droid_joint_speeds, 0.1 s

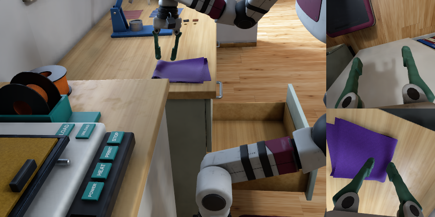R joints 19 33 105 47 -111 110, 444 -336 824, 11 19 -98, 99 -2 11, 32. L joints -7 -10 79 -11 -73 0, 284 212 569, 0 0 -100, 0 100 0, 100. Torso joints 719. Camera 275 648 1239, 17 -83 -53, -99 -14 -9

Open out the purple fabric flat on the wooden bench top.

[-0.48, 0.41, 0.58, 0.95, 0.13, 0.47, 0.68, -0.01, -0.01, 0.02, -0.01, 0.00, 0.00, 0.00, 0.000]
